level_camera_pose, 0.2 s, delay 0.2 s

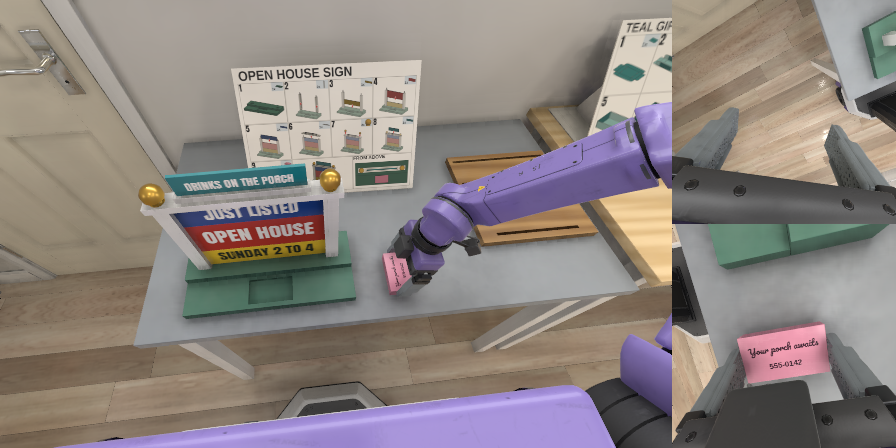R 136 594 282, -24 97 -2, -11 0 99, 88. L -571 282 298, 0 100 0, 85 0 -52, 94. Base. Head -6 56. Camera 1384, 0 83 56, 100 0 0
R534649320476597498489500599088 L357570325500600500585500448094 B500500500 E500500

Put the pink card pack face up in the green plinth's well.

R534640320476597498489500599078 L357570324
